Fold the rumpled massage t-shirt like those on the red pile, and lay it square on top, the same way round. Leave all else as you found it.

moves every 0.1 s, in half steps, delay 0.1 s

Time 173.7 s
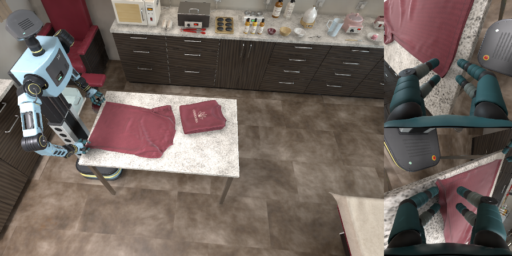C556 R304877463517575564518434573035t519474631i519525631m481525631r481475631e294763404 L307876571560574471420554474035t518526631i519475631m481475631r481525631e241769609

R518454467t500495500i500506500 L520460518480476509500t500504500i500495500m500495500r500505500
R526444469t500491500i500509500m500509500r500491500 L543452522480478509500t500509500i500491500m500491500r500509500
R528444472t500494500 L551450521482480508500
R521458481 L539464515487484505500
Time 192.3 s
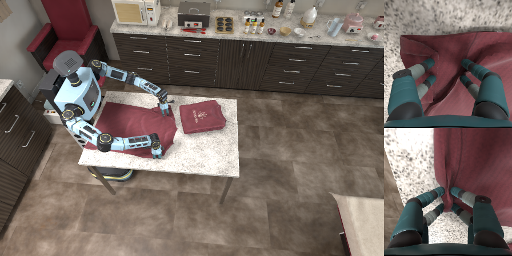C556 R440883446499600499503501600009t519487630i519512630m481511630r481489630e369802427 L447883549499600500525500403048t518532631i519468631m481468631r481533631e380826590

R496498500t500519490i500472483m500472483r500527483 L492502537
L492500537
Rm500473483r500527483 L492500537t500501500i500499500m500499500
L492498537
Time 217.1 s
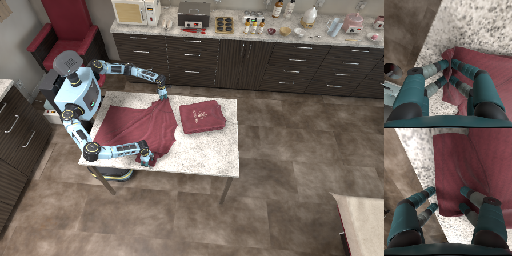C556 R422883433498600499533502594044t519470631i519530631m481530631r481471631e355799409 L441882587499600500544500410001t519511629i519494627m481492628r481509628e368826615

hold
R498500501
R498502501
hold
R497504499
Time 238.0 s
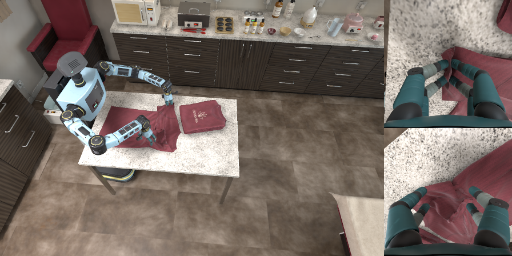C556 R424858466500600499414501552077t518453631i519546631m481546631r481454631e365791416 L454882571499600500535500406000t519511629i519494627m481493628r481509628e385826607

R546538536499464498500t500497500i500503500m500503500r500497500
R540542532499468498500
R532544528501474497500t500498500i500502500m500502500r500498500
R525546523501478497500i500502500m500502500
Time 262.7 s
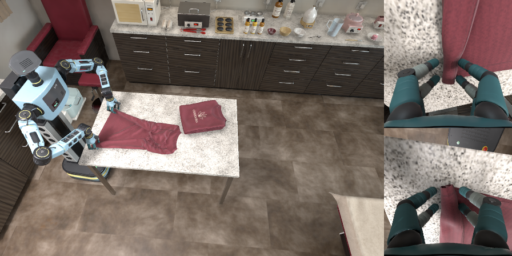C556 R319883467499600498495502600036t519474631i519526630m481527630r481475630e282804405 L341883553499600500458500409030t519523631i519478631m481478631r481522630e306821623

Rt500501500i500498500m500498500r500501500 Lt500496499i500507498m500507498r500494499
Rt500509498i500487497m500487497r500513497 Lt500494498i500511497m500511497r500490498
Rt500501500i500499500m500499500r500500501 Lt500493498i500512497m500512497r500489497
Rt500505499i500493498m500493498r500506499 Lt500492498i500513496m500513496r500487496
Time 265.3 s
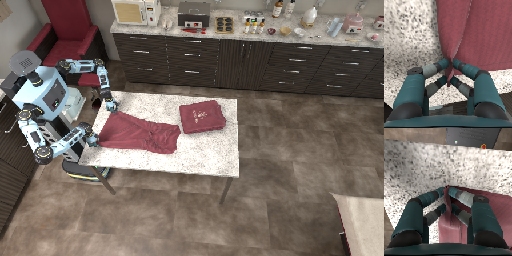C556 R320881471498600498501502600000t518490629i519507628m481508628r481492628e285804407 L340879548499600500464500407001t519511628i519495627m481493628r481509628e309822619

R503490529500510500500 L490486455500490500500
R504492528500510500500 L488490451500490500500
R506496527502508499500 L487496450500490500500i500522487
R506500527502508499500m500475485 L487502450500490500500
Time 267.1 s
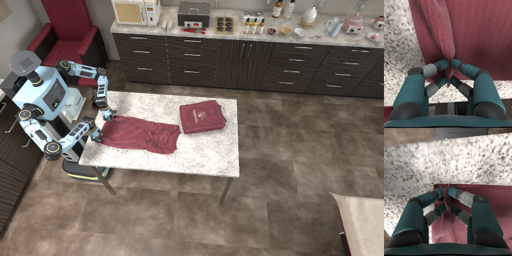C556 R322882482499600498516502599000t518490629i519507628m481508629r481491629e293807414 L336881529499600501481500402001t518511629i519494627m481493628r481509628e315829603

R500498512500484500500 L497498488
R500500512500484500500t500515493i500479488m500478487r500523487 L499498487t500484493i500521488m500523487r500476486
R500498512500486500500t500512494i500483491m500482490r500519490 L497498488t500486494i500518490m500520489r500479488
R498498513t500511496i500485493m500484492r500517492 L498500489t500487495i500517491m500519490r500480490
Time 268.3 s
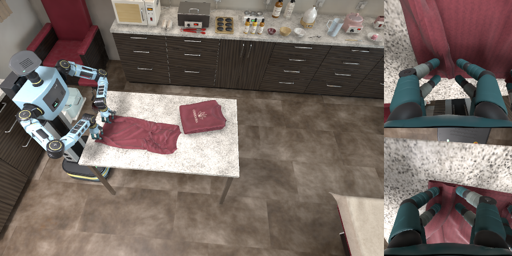C556 R322878486498600498501502600029t518477631i519522631m481522631r481478631e296806417 L336877524499600500481500402029t518523631i519477631m481477631r481523631e316829599

R499450494500496500500e499472491 L501450506m500501500
R501448490500496500500t500495500i500505500m500505500r500495500 L504448507499500498500t500505500i500495500m500495500r500505500
R507444464501494497500 L510446517498502492500i500495500
R511440436501490495500t500494500i500506500m500506500r500494500 L517442529496502486500t500506500i500494500m500494500r500506500
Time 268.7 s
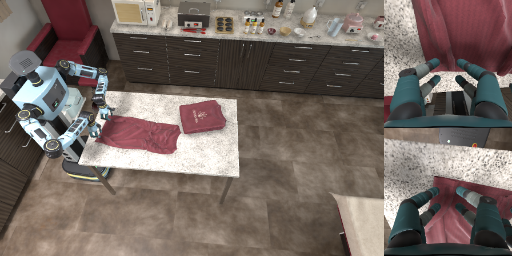C556 R323868484499600499499501600035t518474631i519525631m481525631r481475631e295801414 L337868526500600500481500402035t518526631i519475631m481475631r481525631e318826600

R513440411500490493500t500493500i500508500m500508500r500493500 L522440538496504481500t500507500i500493500m500492500r500508500
R516440400501490490500i500506500m500506500 L521440541496504477500i500494500m500494500r500506500
R514440397499490491500t500491500i500510500m500510500r500490500 L522442543496504477500t500509500i500490500m500490500r500510500
R511440396499490491500t500495500i500505500m500505500r500494500 L523442544496504477500t500505500i500494500m500494500r500506500
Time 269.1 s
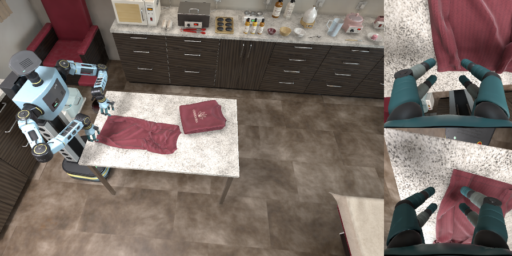C556 R326858468504600500493500600049t518467631i519532631m481532631r481468631e283795403 L341858532512599497479499402049t518533631i519468631m481468631r481532631e318821608

R512440398499488491500t500490500i500511500m500511500r500489500 L524442546496504477500t500510500i500489500m500489500r500511500
R515440399499488491500t500495500i500505500m500505500r500495500 L523444547496506477500t500505500i500494500m500495500r500505500
R517440398498490489500t500488500i500512500m500512500r500488500 L524442546496506477500t500512500i500488500m500488500r500512500
R515442403499490491500 L522444543496504477500
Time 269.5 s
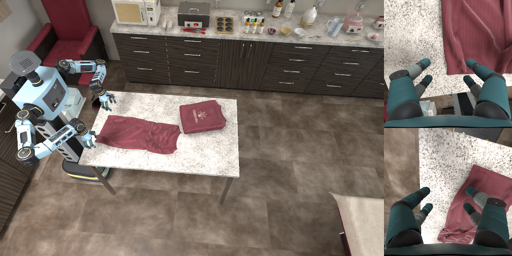C556 R329848451510600501486501599067t518458631i519541631m481541631r481459631e268791396 L345848540525596493475499403067t518542631i519459631m481459631r481541631e315815617

R510458429m500508500 L515460530
hold
hold
L501498502
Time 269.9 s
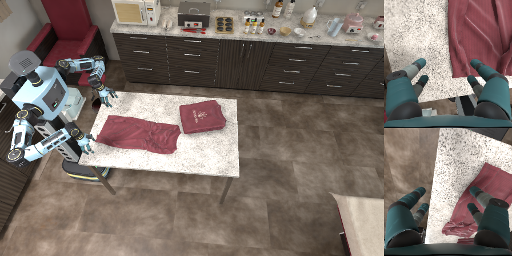C556 R330843442512599501483501599080t518451631i519548631m481548631r481452631e262790395 L348843543532594492475500403081t518549631i519452631m481452631r481548631e313813621

hold
R497500502499500498500
hold
hold
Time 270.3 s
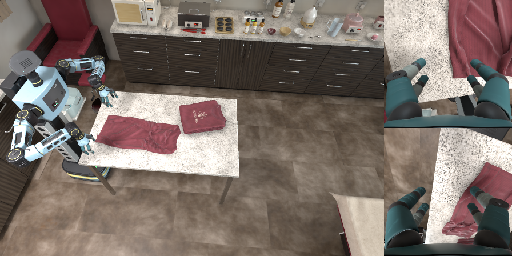C556 R330843442513599501483501599081t518451631i519548631m481548631r481452631e262790395 L348843543532595492475500403081t518549631i519452631m481452631r481548631e313813620

R498498501
hold
hold
R499498503
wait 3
R504508511498490501500 L502508496497488502500
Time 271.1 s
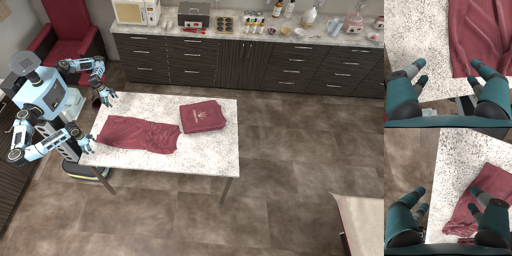C556 R330843442513599501483501599081t518451631i519548631m481548631r481452631e262790395 L348843543532595492475500403081t518549631i519452631m481452631r481548631e313813620

R510516522498480501500t500501500 L508516491496474505500t500499500
R517524529498472504500 L511522487495462507500
R518526531498470504500e541500511 L513524486495458507500
R518526531497468502500 L513524486495456507500
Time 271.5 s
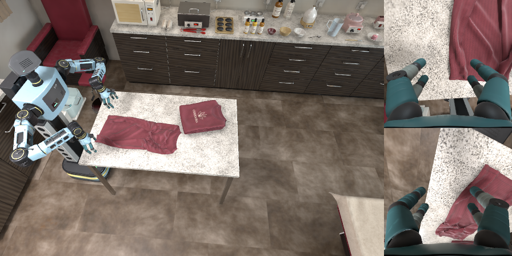C556 R333847446511599501470502595080t518452631i519548631m481548631r481452631e268791396 L350846541529595495493497400080t518548631i519452631m481452631r481548631e315815617

R515524530498468501500t500501500i500499500m500499500r500501500 L513524486495458507500m500501500r500499500
R516524532498468501500i500500499 L513522486495458507500
R516524532498468501500i500500499 L512522484493458508500e516504472
R516524532497468502500i500501500 L512522484493458508500e518494476
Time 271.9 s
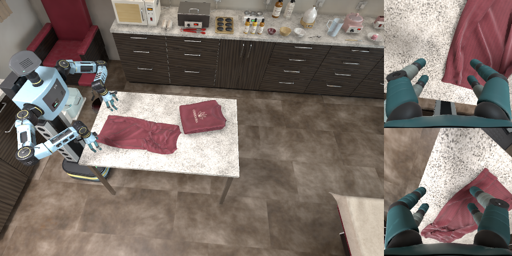C556 R336850451509600502455503589079t518453631i519548631m481548631r481452631e272791398 L352850540526597499514495401080t518548631i519452631m481452631r481548631e317818612

R516524532497468502500i500500501 L513522486493456508500i500501500e516496477
R516524532497468502500 L513522486495458507500
R516524532498468501500i500499500 L513524483495458507500
R518524531499470503500 L513526483495458507500
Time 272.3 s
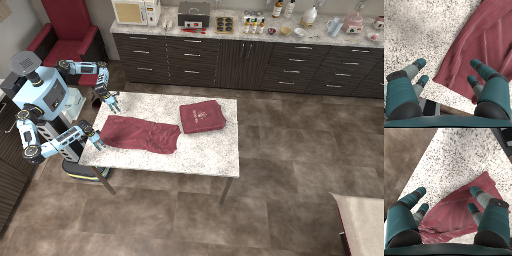C556 R339855457507600501437503578079t518453631i519548631m481548631r481452631e280793402 L355854537520598502542493409080t518548631i519452631m481452631r481548631e320818607

R519524528499470503500t500501500 L512526484493458508500t500498500i500502500m500502500r500498500e507508473
R517524529497468502500m500499500 L513524486493458508500t500499500i500501500m500501500r500499500e507506475
R515524530497468502500 L513524486493458508500
R516524532497468502500 L514524488495456507500
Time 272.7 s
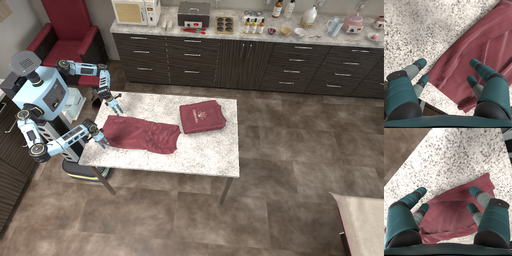C556 R342859461505600501426503567078t518453631i519547631m481548631r481453631e285794405 L357858535515599503560493421078t518547631i519453631m481453631r481547631e321819604

R516522532498468501500i500499500m500499500r500501500 L513524486495456507500
R516522532498468501500 L514524485495458507500
R516522532498468501500 L514524485495458507500
R515524530497470502500 L514524485493458508500
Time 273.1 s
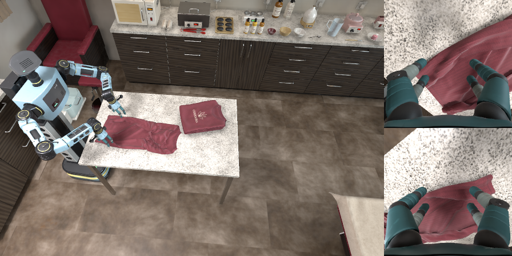C556 R345864467503600501413502549077t518453631i519547631m481547631r481453631e292796411 L359863532508600503581495441078t518547631i519453631m481453631r481547631e322822598

R515524530497470502500t500501500i500499500m500499500 L514524485493458508500t500498500i500502500m500502500r500498500
R515524530497468502500r500501500 L514526485492458507500t500499500i500501500m500501500r500499500
R515524530498468501500 L513526486495458507500
R516524528498468501500 L510526485495458507500
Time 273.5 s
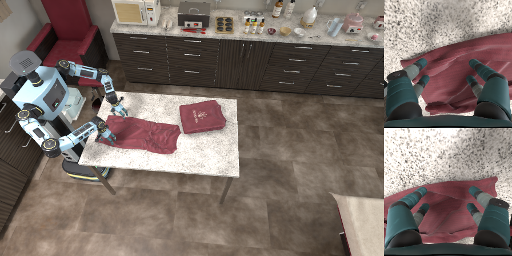C556 R348868472501600499406502533076t518454631i519546631m481546631r481453631e297798416 L362868530503600501593498463076t518546631i519454631m481454631r481546631e322824594

R515526526498470501500 L508528486495460507500
R511530519498480501500 L506530490496470505500
R507534512 L505532497
R501538506500496500500 L502536499
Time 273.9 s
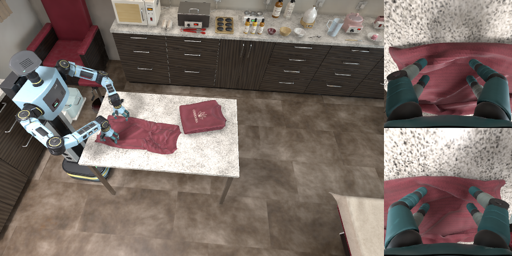C556 R351873475500600499402501520076t518454631i519546631m481546631r481454631e300800420 L363873528499600499598501481076t518546631i519454631m481454631r481546631e321826591

R500540504 L500538500
R499542503 L498540501
R498540501 L498538501
R498528501 L497528502
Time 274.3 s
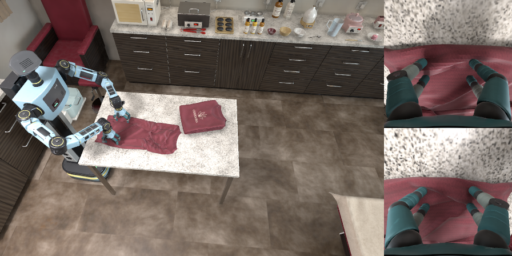C556 R351879475500600499402500519076t518454631i519546631m481546631r481454631e300803422 L363879528499600499598501481076t518546631i519454631m481454631r481546631e320828590

hold
hold
hold
hold
hold
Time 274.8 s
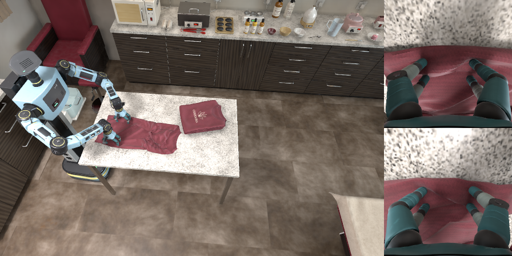C556 R351882476500600499402501519076t518454631i519546631m481546631r481454631e300804422 L363882528499600499598501481076t518546631i519454631m481454631r481546631e319829590

L498500501
R498500501
L498502501
R498502501
L498502501
hold
R498500501
L498500501
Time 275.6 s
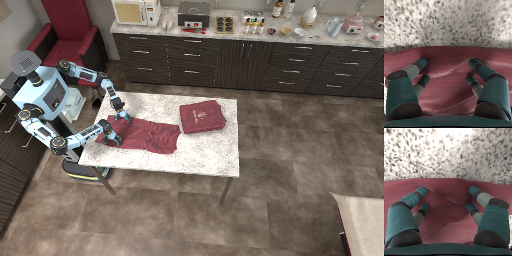C556 R351883476500600499402501519076t518454631i519546631m481546631r481454631e301805422 L363882528499600499598501481076t519546631i519454631m481454631r481546631e319829590

R498500501 Lt501500500
hold
L498500501
Lt500500501
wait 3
R497500499 L498500501
R497502499 L498502501t500501499i500502500m500502500r500498500
R498504501 L498504501t500497499i500508500m500507500r500493500
R498506501 L498506501t500495500i500510500m500510500r500490500
R492506502 L494504501
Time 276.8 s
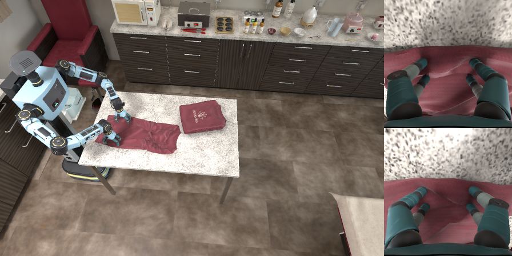C556 R351883476500600499402501519076t518454631i519546631m481546631r481454631e301805423 L363883528499600499598501481072t519545631i519457631m481457631r481543631e319829590

R483502503 L483502503t500495500i500506500r500494500
R472500504 L472502504
R466500506 L466502506m500502500
R463500508m500501500 L463500508t500497500
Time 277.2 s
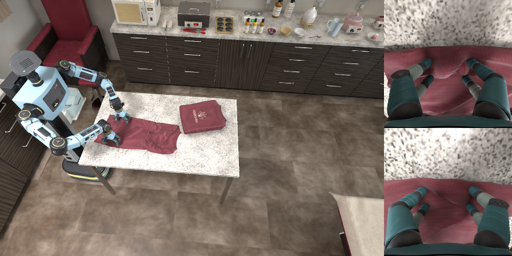C556 R349883476501600499402501519075t518454631i519546631m481545631r481454631e299805421 L361883529500600499598500481060t519541631i519465631m481464631r481536631e318830592

R463502508 L463500508m500501500r500499500
R465500507 L463502508
R465500507 L465502507t500498500
R471500505 L469502506
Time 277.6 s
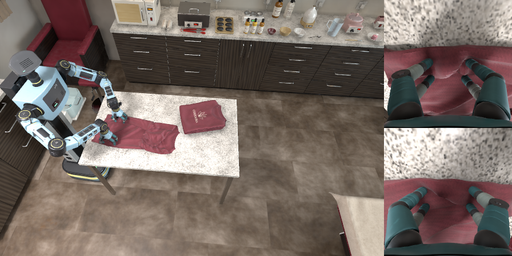C556 R344883477501600499402501519075t518454631i519546631m481545631r481454631e298805420 L356883530500600499598500481058t519539631i519465631m481465631r481535631e317831595

Rm500502500
R490502503
hold
hold
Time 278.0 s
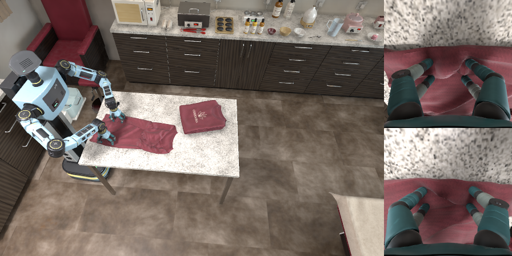C556 R340883478501600499402501519075t518454631i519546631m481546631r481454631e297805418 L352883530499600499598500481057t519539631i519465631m481465631r481535631e316832597

hold
R492500502 L490500503
R483500503m500502500 L478500506
R473500506 L466500508
R469500506 L458502508
